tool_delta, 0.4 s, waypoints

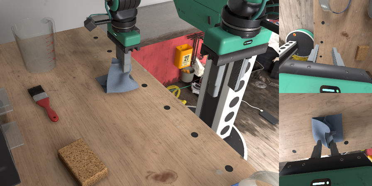R -31 454 705, 0 100 0, -51 0 86, 24. L 175 318 432, 1 100 1, -89 1 -45, 40. Camera 523, 2 62 78, 100 -4 0

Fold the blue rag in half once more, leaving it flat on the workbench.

R500499509500500500476 L500500500
